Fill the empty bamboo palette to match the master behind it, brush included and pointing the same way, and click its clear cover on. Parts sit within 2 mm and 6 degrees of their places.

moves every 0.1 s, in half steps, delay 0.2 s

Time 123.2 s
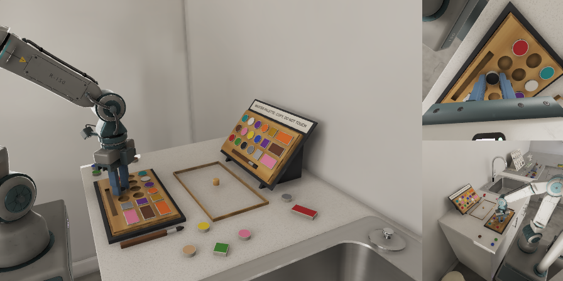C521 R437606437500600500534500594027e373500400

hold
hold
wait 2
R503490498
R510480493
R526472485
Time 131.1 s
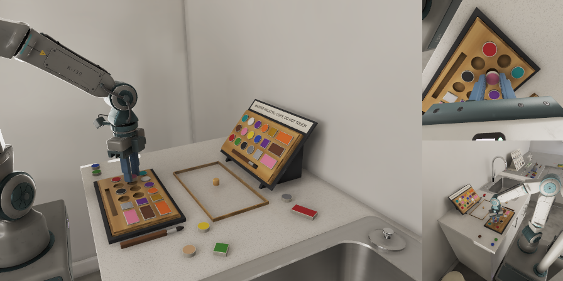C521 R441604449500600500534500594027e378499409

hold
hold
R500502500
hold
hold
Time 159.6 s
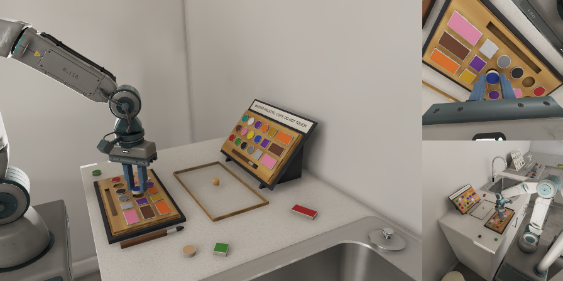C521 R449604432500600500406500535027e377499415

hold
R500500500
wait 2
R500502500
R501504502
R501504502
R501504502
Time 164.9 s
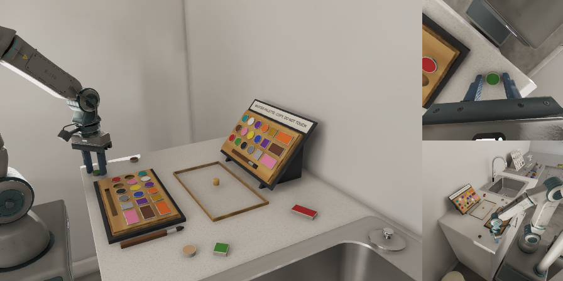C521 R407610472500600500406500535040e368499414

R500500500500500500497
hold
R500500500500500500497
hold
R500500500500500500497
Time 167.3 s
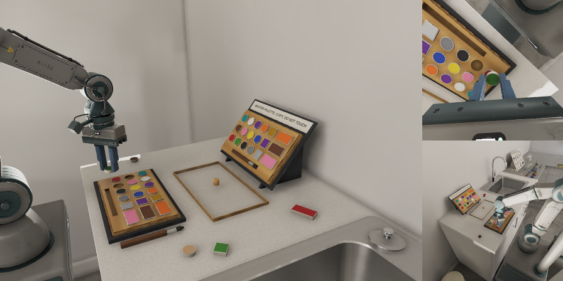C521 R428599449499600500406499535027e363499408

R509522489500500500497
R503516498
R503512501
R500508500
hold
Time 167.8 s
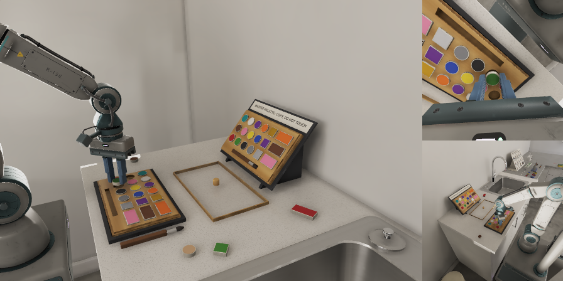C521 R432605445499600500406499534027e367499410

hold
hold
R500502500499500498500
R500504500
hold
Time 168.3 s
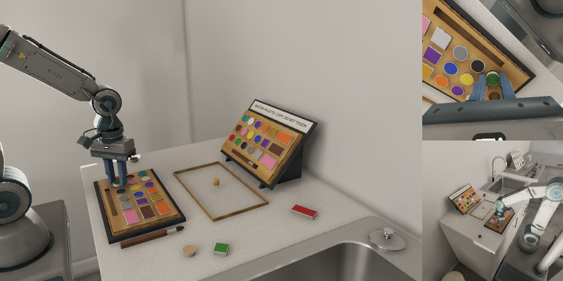C521 R432605445500600500406500534027e367499410

R500502500
R500504500
R500506500
hold
hold
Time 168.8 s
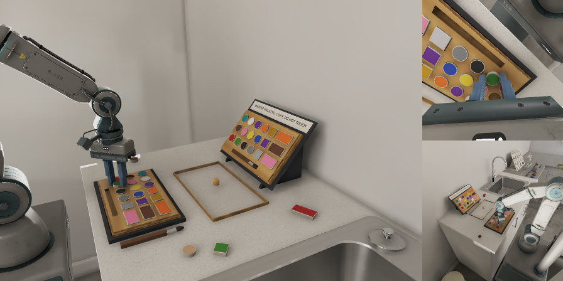C521 R432606445500600499406500534027e368499411

hold
R500500500500500500507
hold
hold
hold
hold
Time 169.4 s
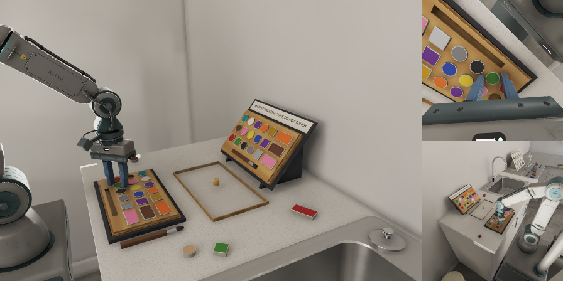C521 R432607445500600499406500534034e368499411

hold
R499492503
R498482508
R499472523
R499468542500500500504
R502470564
R501474579
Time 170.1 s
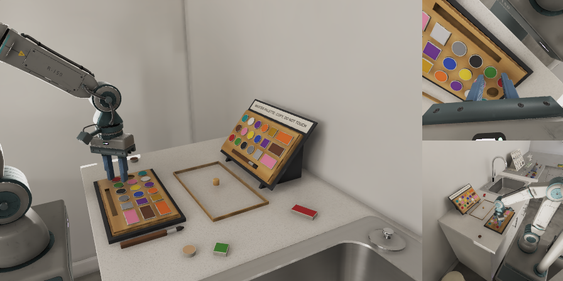C521 R432601449500600499406500534035e367499410

R501484591
R501490594
R501500594
R499506595503500501500
R500514592503500501505
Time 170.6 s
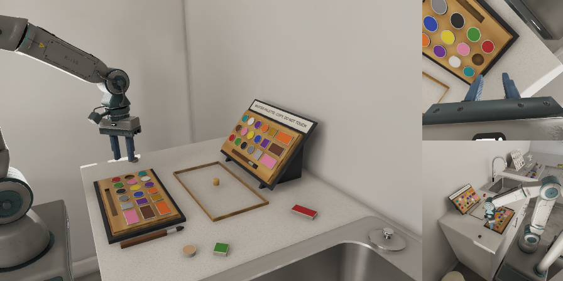C521 R432598475500600499406500535038e375499419

R502520588
R501528572500500500497
R500534553
R499530530
R500524514
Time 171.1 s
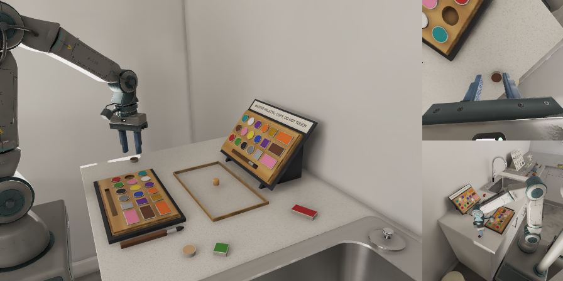C521 R432604493500600499406500535040e387501432

hold
R500504500
hold
hold
R498508501
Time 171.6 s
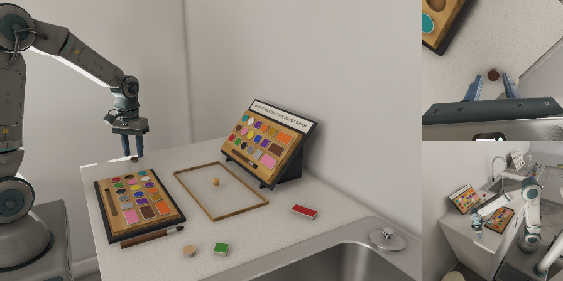C521 R431607495500600499406500534040e388502434

R497518499
R497518499
R500512500
R500506500
hold
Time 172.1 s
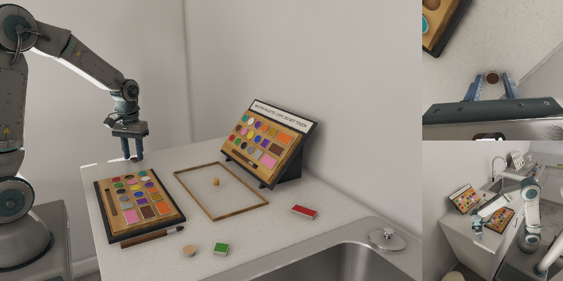C521 R431610495500600500406500535040e389502435

hold
hold
R500500500500500500497
hold
R500500500500500500497
hold
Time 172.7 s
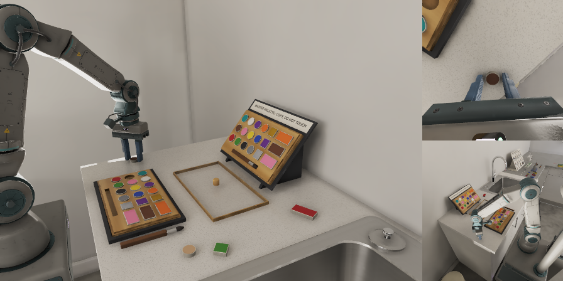C521 R431610495500600500406500535037e390502435

R500500500500500500497
hold
R500500500500500500497
hold
R500500500500500500497
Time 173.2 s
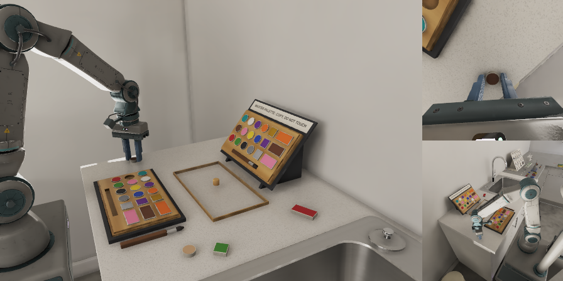C521 R431610495500600500406500535028e390502435

hold
R500500500500500500497
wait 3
R501490497
R500480493
R502468482
R505462468
R509460446
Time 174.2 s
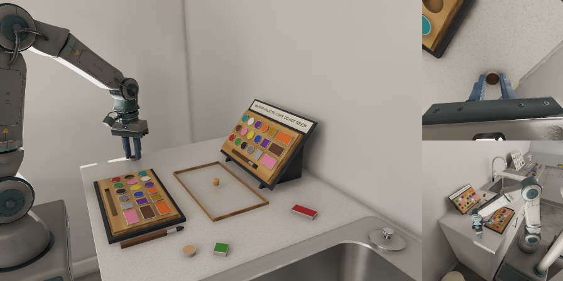C521 R431606492500600500406500535027e388501433

R511462427
R512470414
R512480412
R511494410
R512504414
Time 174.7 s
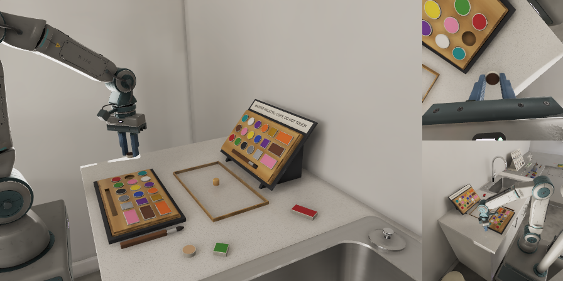C521 R434598472500600500406500535027e378499421

R509516428
R507524447
R503526469
R503522486
R502516496
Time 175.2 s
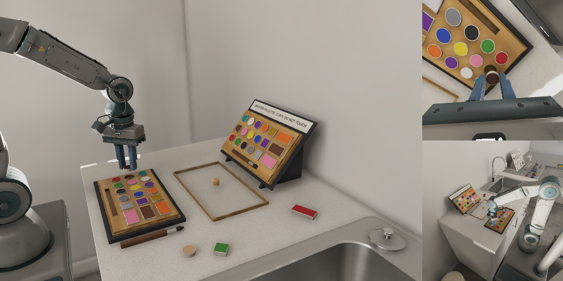C521 R436602458500600500406500535027e374499416

R503510501
R500506500
R500504500
hold
hold
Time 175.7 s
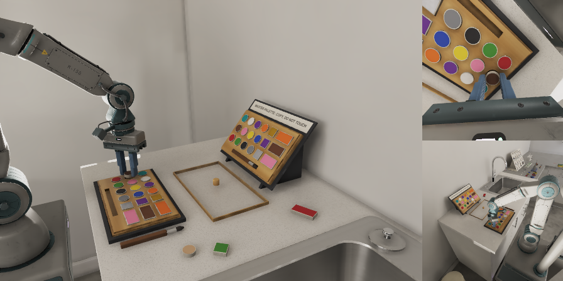C521 R437605458500600499406500535027e375499417

hold
R499502498
hold
R499502498
R500502500
R500504500
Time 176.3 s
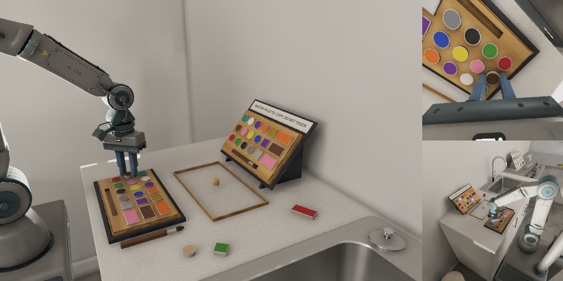C521 R437606457500600500406500535027e375499417

R500506500
R499504498
R499502498
hold
hold
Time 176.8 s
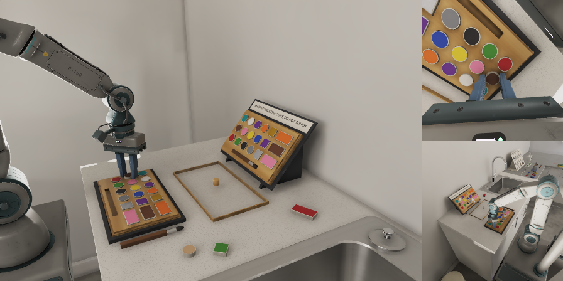C521 R437606457500600500406500535027e376499418

R499500498500500500507
hold
hold
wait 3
R502492499
R503482493
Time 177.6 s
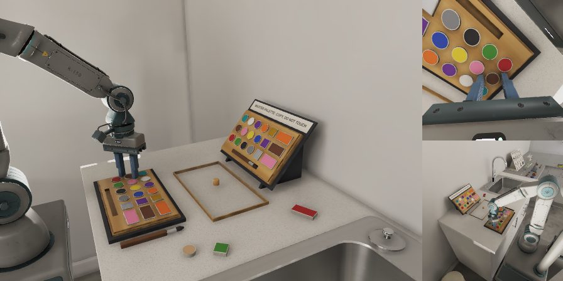C521 R436606457500600500406500535034e376499418

R509470477500510500500
R515466458500520500503
R524468440500526500500
R531472428500530500497
R535480420500532500500
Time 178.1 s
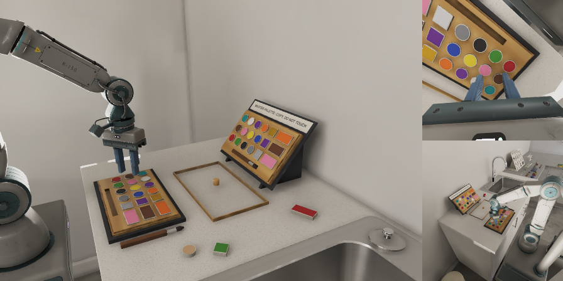C521 R440599449500600500411500545037e371499414

R536486415500534500497
R536492410500536500500
R535496409500538500497
R537500409498538501500
R537504409498536501497
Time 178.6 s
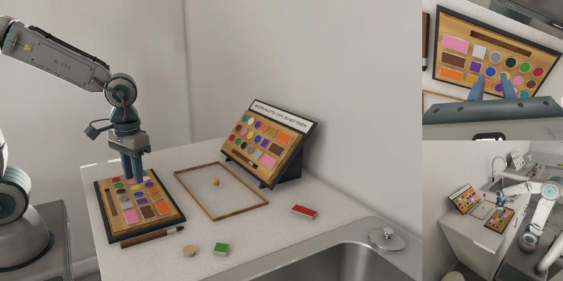C521 R449596427500600501429499571028e372499413

R537510412500534500500
R534514414499532498497
R533520417499528498500
R534524421499524498497
R527530433500514500500
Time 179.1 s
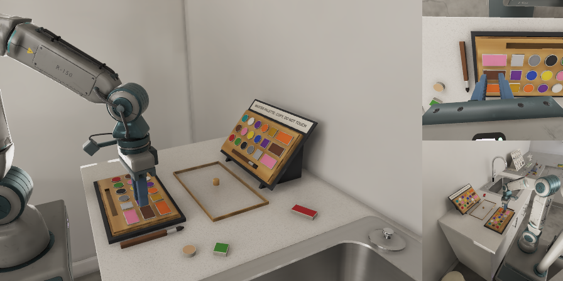C521 R458599405500600501454499589022e382499414

R521532449
R513530469
R507524486497500499500
R502514496
hold
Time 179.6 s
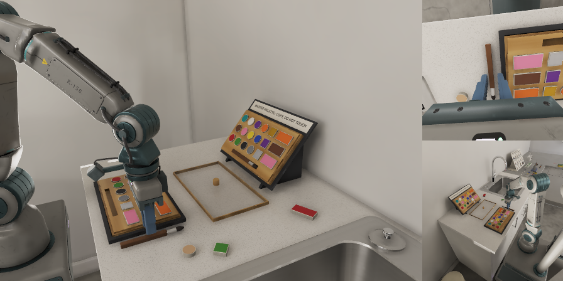C521 R464606393499600501459499591019e393501415

hold
hold
R499508498
R499514498
R499516498
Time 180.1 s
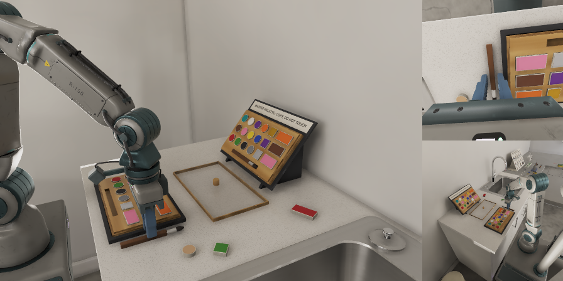C521 R464608393500600500459500591019e394501415

R499510498
hold
R502502499
hold
hold
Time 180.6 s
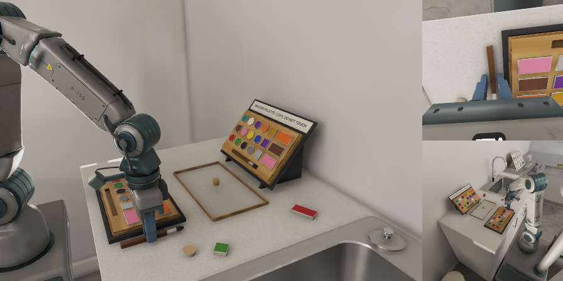C521 R463610393500600500459500591019e395501415

R500498500500500500496
hold
R500500500500500500496
hold
R500500500500500500497
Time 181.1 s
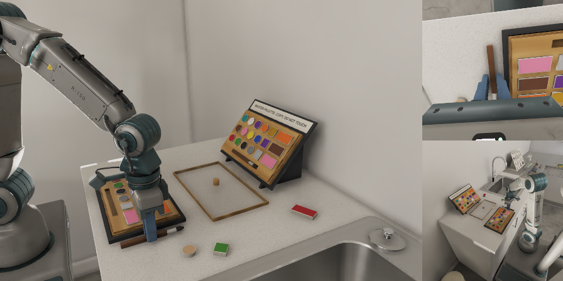C521 R464610393500600500459500591011e395501415

hold
R500500500500500500497
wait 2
R500496500
R498492501
R497486502
R495480503500502500500
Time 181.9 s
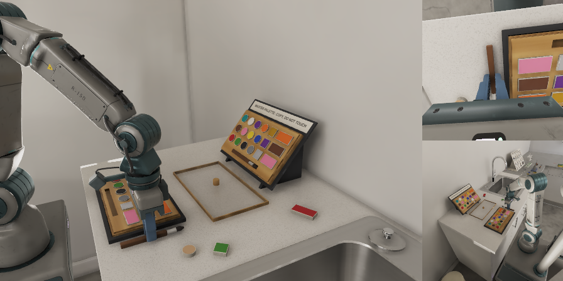C521 R463609393500600500459500591010e395501415

R493474507500508500500
R491470511500516500500
R486472515500522500500
R482474517500526500500
R479478519501530502500
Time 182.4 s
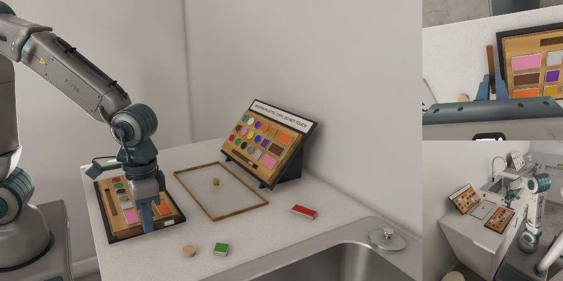C521 R461603395500600500469500595010e388500415

R479482522500530500500
R479484522500532500500
R478486525500534500500
R478488527501534502500
R478490527500536500500
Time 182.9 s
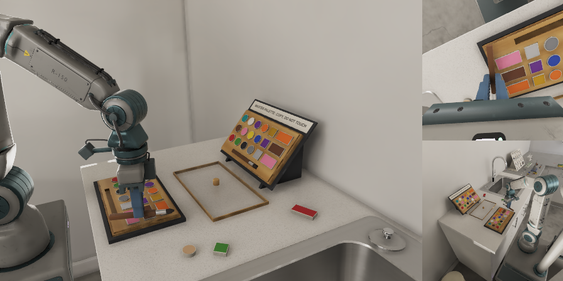C521 R456598401500600500497500600010e379499413

R478492527500538500500
R475494527500538500500
R475496527501538502500
R475496527503538501500
R478498527502538499500
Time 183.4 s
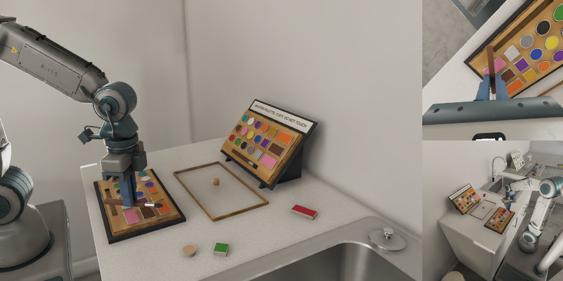C521 R449596408500600500530500595010e371499412

R478498527500538500500e475502488
R478500527500538500500e476502490
R478500527500536500500
R475502527500536500500
R475502527501534502500
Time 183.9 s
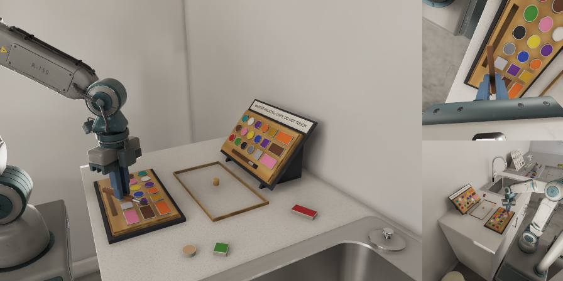C521 R444596414500600501558499582010e364499410

R476506526501534502500
R478506525500532500500
R476508526500530500500
R476512526500528500500
R478514525500526500500
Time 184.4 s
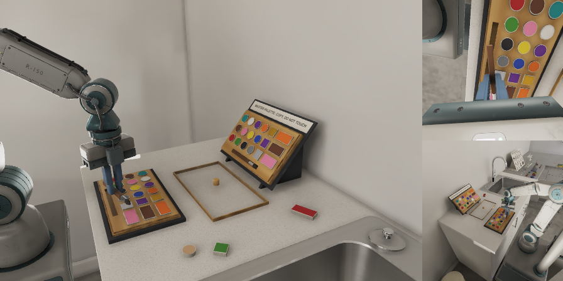C521 R437597422500600500581500558010e359500410

R481516522500524500500
R485518517500518500500
R490518510500510500500
R493514504
R497510502
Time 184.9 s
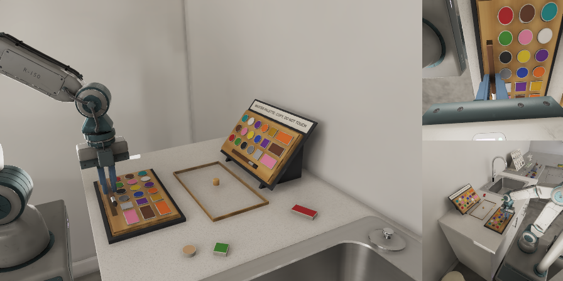C521 R433601427500600500590500543010e357500410

R501510502
R503510501
R500508500
R500504500
R500502500
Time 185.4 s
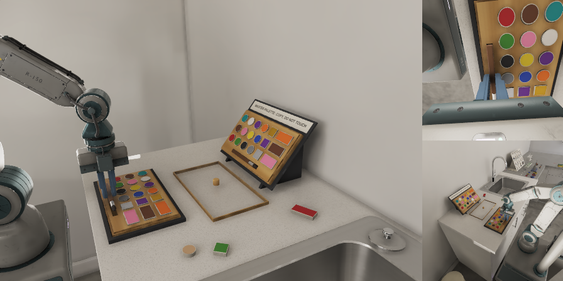C521 R432604427500600500591500542010e359500411

hold
hold
hold
R499502498
hold
R499504498
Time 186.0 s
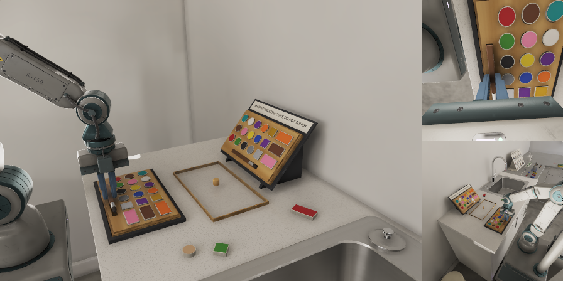C521 R432605427500600500591500542010e359500411

R500504500
R500506500
R500506500
hold
hold
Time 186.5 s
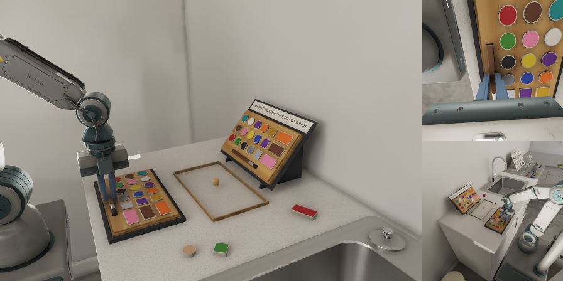C521 R432606427500600500591500542010e360499411

hold
R500500500501502502505
hold
R500500500500500500500
hold
R500500500
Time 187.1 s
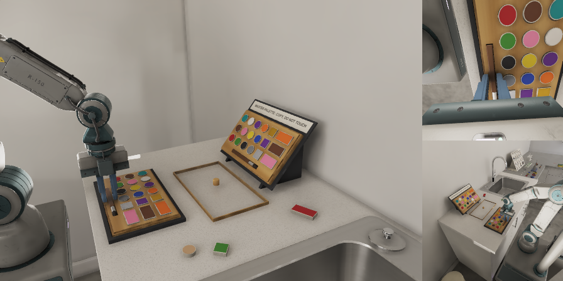C521 R432606427500600500591500542015e360499411

hold
hold
R502496499
R503490501
R509482503500498500500
R516478506500494500500
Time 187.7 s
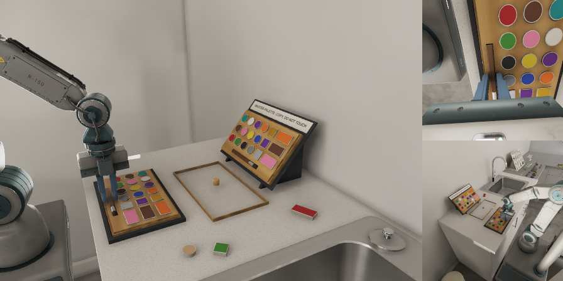C521 R432606427500600500591500542015e360500411

R529476507500486500500
R537478509500480500500
R541480511500476500500
R544484511500472500505
R545486513500470500500
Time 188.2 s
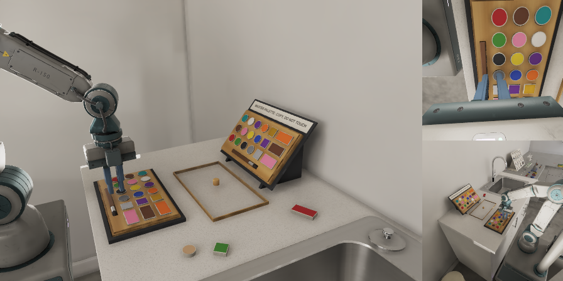C521 R440599429500600500584500554015e364499412

R548490513502468499500
R548492513502468499500
R548492513500466500500
R548494513500464500500
R548494513500464500505
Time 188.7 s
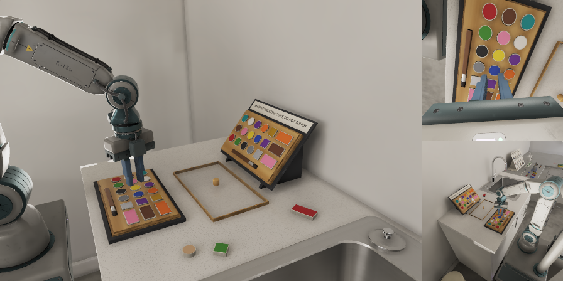C521 R452597432500600501565500576020e375499415

R548496513500464500500
R548498513499462498504
R548500513501462497500
R545498513502462499506
R547500512500462500500
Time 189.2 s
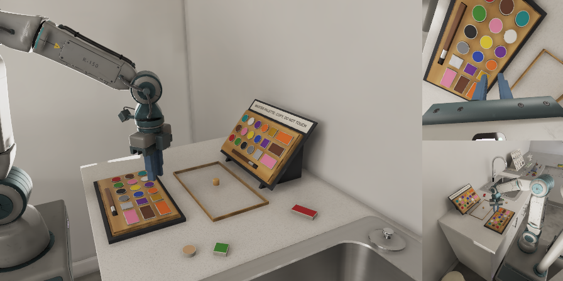C521 R463596436500600500540500592020e387500419

R547502512500462500500
R548504513500464500500
R545502513500464500503
R545504513500464500500
R545504513500464500500
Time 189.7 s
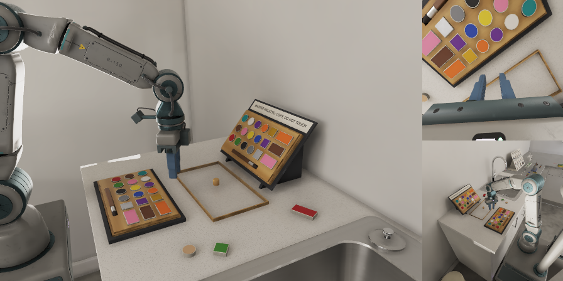C521 R477596439499600500503500600029e398502423

R548506513501466497500
R548506513501468497503
R548508513500470500500
R547510512500472500500
R545512513500474500500
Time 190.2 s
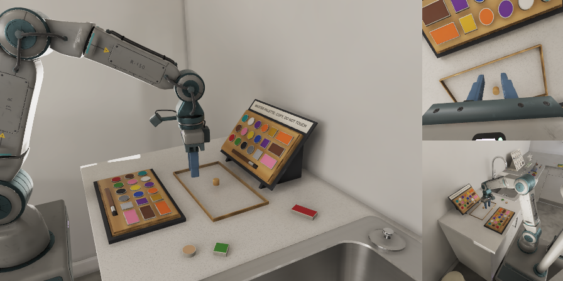C521 R489598443499600500473500596032e409506426

R541514511500478500500
R534518511500484500500
R526520506501490497500
R517516503
R508512502500500500500
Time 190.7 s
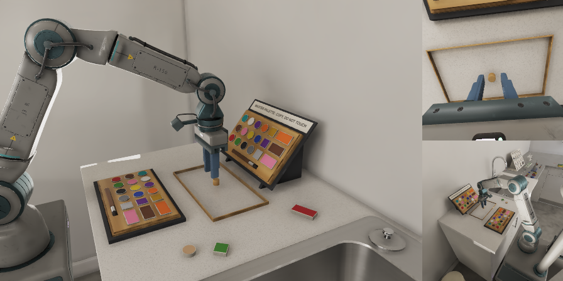C521 R498602446499600500456499590032e419511428

hold
R500502500
hold
hold
R502508499
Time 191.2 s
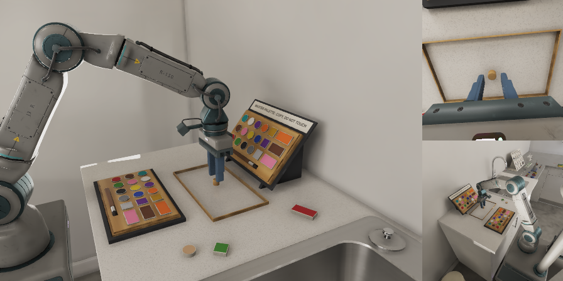C521 R500603446499600500456499590032e420512428

R502516499
R501520497
R499518498
R497512499
R498508501
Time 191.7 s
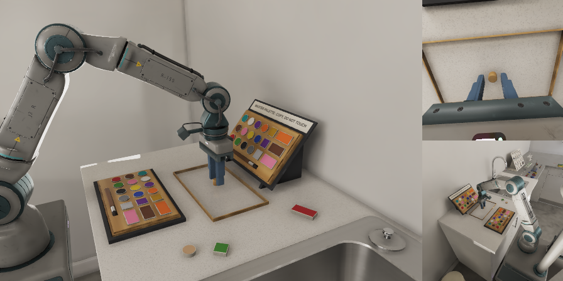C521 R500607446499600500456499590032e421513428

R500504500
hold
hold
hold
R500500500500500500468
hold
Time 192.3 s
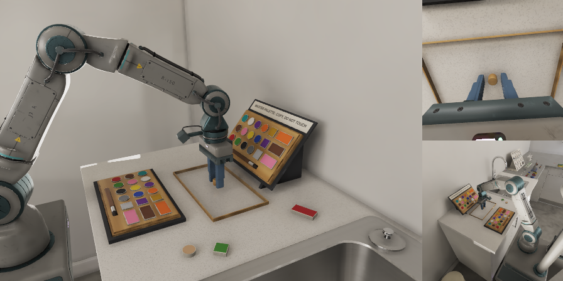C521 R500608446499600500456499590032e422513429

hold
hold
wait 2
R499492498
R496484498
R486470497
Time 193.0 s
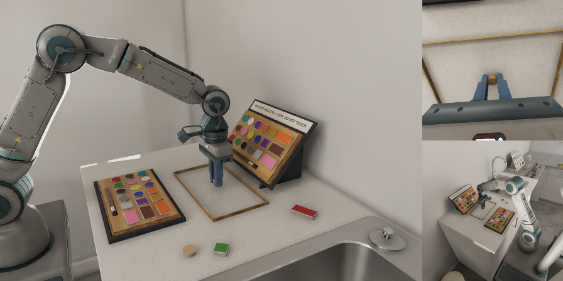C521 R500608446499600500456499590017e422513429

R472464495
R454460490
R439464486
R431472484
R430478482
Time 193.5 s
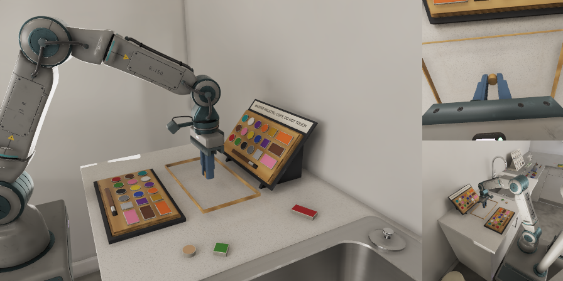C521 R491599444500600500456500590017e411507426

R429484481
R429488481500502500500
R428492479
R429494481
R429496481
